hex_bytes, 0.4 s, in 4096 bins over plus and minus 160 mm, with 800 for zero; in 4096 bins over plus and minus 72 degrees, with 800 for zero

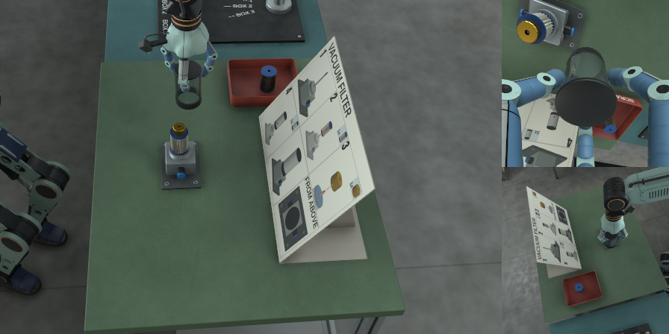R -75 995 1023, 0 100 1, 9 -1 100, 52, tips 0 -33 146, 30 17 146, -30 17 146. Camera 1201, 5 79 61, 100 -6 0

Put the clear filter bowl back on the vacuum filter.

84447769D7FD802621BCD800800800800800800800800800
